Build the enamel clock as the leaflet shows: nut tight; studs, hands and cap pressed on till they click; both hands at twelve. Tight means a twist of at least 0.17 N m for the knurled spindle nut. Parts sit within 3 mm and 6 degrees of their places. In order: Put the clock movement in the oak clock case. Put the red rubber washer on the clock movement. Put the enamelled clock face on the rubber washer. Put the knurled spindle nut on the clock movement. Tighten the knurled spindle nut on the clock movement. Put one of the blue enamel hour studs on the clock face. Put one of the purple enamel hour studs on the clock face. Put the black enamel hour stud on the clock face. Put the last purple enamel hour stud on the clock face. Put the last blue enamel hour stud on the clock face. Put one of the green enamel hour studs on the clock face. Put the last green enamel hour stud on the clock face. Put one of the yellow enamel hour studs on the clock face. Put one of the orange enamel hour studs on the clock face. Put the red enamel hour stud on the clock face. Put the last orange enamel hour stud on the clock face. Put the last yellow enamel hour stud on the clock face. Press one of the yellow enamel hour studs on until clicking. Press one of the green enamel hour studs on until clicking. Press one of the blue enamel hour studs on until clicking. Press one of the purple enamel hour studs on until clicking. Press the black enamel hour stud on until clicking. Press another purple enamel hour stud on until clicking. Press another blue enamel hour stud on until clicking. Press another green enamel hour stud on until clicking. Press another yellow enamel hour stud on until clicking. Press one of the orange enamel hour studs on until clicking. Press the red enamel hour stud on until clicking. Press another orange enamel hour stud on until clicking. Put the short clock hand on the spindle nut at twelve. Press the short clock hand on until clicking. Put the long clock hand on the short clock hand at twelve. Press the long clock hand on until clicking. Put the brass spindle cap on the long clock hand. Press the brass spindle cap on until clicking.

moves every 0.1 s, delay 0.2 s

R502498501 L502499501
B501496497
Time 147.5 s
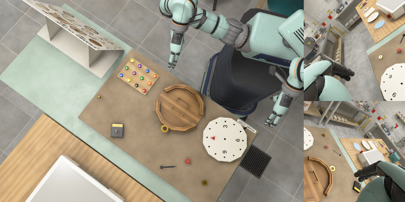C576 R527741352500600500473500404081t513490603i518589604m503589605e525757415 L611739297500600500527500596081t513510603i518411604m503410605e692709320

B505487489
B509475478
B513463468
B516454460
B519447454
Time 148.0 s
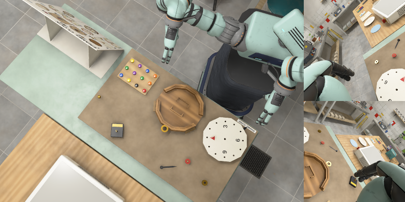C576 R519740358500600500468500405081t513490603i518589604m503589605e519757419 L600739298500600500532500595081t513510603i518411604m503410605e683709319

B520443450
B519442450
L503497502 B518444452
B517449456
B515458463
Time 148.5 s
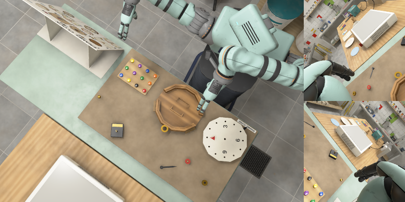C576 R479741384501600500452500412081t513490603i518589604m503589605e494757443 L548739311501600500548499588081t513510603i518411604m503410605e637709315

B512468472
B507480483
B503492493
hold
hold
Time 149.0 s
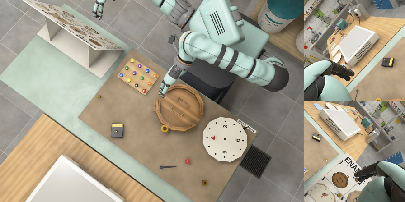C576 R459742403501600500443500418081t513490603i518589604m503589605e478757462 L520739323501600500557499582081t513510603i518411604m503410605e606708318

hold
hold
hold
hold
hold
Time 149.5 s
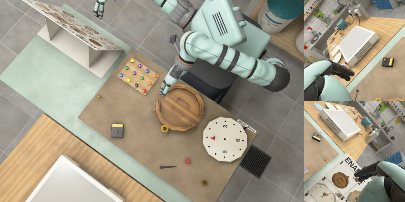C576 R460741403500600500443500418081t513490603i518589604m503589605e478757463 L521739323501600500557499582081t513510603i518411604m503410605e604709318

hold
hold
R501497501 L501497501
R502491503e501493502 L502490502e501492504
R504481503499500501500e504483505 L504481503499500501500e503481508
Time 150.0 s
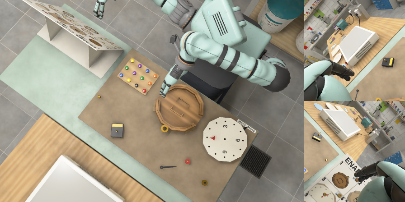C576 R460741403500600500443500418081t513490603i518589604m503589605e478757463 L521739322501600500557500582081t513510603i518411604m503410605e605709318

R505475503e505476507 L505476504e503476509
R504478502e504476505 L503479502e500478507
R501484499e502481503 L500485498e498483504
R498493496501500499500 L498496495501500499500e497492501
hold
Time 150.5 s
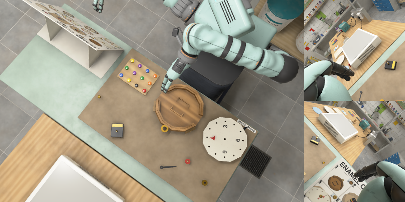C576 R461731404500600499443499418081t513490603i518589604m503589605e480746465 L522728324500600499557501582081t513510603i518411604m503410605e607697322

L500500498
hold
R503497502
hold
R498504507
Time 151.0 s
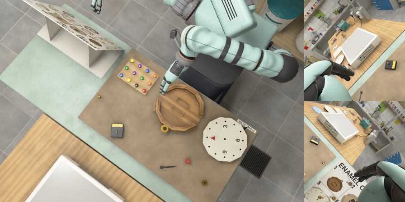C576 R460731402501600500443500418081t513490603i518589604m503589605e480745465 L521729322501600500557499582081t513510603i518411604m503410605e606697322

R491513513
R485522522500501501500
R482528529e504533517
R485524526
R490516518
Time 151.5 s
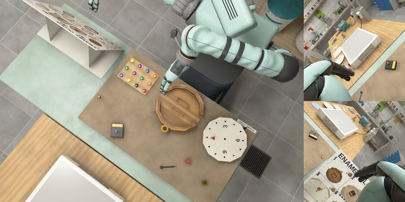C576 R454739410500600500442500419081t513490603i518589604m503589605e481751470 L521729322501600500557500582081t513510603i518411604m503410605e606697322

R495508509
hold
hold
R502498501
L502499501
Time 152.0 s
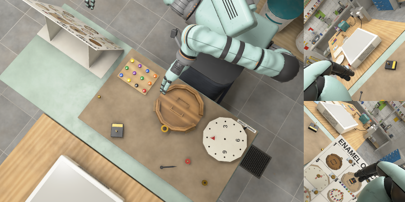C576 R450746416500600500442500419081t513490603i518589604m503589605e482761474 L521729322501600500557500582081t513510603i518411604m503410605e606697322

L509503497500499500500
L518509491500498500500
L529516484500497500500
L538521480500496500500
L542524478500496500500
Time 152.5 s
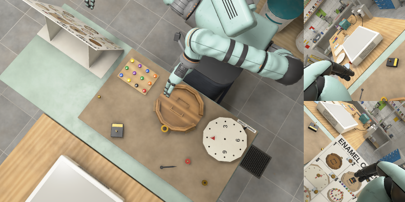C576 R450746417500600500442500419081t513490603i518589604m503589605e483761474 L526732320501600500556500583081t513510603i518411604m503410605e610697320

L542525478500496500500
L541525478500495500500
L541524478501495499500
L541524478501495499500
L541525479500495499500
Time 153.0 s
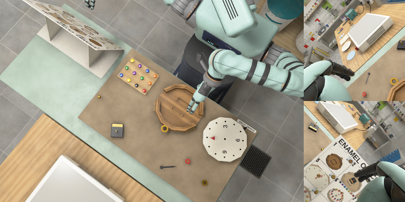C576 R450746416500600500442500419081t513490603i518589604m503589605e483761474 L548746308499600500549501587081t513510603i518411604m503410605e630701307

L540525478500496499500
L539524477500496499500
L540523477500495499500
L541523479500495499500
L541523478500495500500
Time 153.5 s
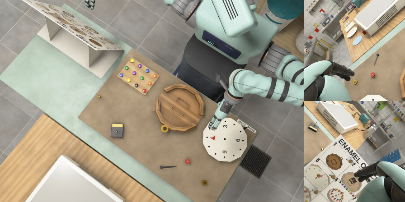C576 R450746416500600500442500419081t513490603i518589604m503589605e483761474 L571762294500600500541500591081t513510603i518411604m503410605e655712299

L540524475500495500500
L540525475500495499500
L541525476499496499500
L541525478499496500500
L541524480500495500500
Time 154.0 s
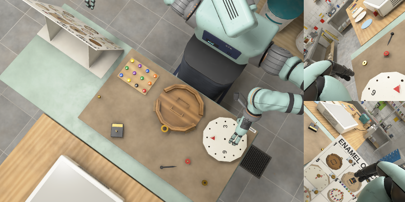C576 R450746416500600500442500419081t513490603i518589604m503589605e483761474 L593776281500600500533500595081t513510603i518411604m503410605e676729300

L535519484500496499500
L526513489499498499500
L515506495
L505501499500499499500
hold
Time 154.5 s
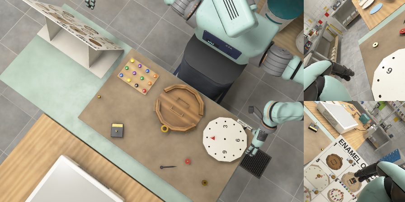C576 R450746416500600500442500419081t513490603i518589604m503589605e483761474 L609786273499600500528500596081t513510603i518411604m503410605e689741306

hold
hold
hold
L502498501
L502497501
hold
